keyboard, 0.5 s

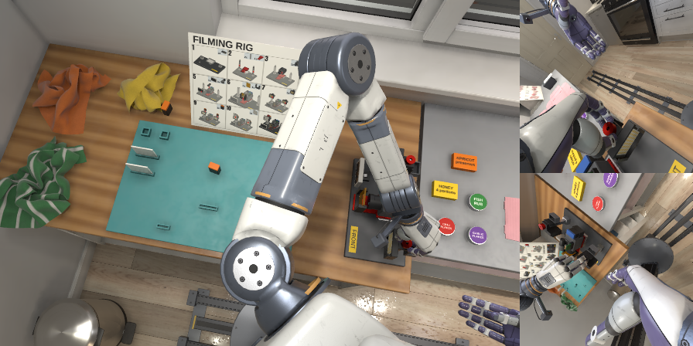R 454 861 -12, -94 -4 33, 4 97 24, 96, tips 15 -12 123, 21 106 124, 4 106 125, -13 107 122, -28 104 102. L 362 977 139, 0 100 0, -82 0 58, 16, tips 16 -30 124, 24 -62 125, 5 -61 125, -10 -41 57, -22 -41 52. Base. Camera 1139, 0 95 31, 100 0 0

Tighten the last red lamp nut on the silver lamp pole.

L> x15 thumb -1 0 0 ring -1 -1 -1 little -1 -2 -2
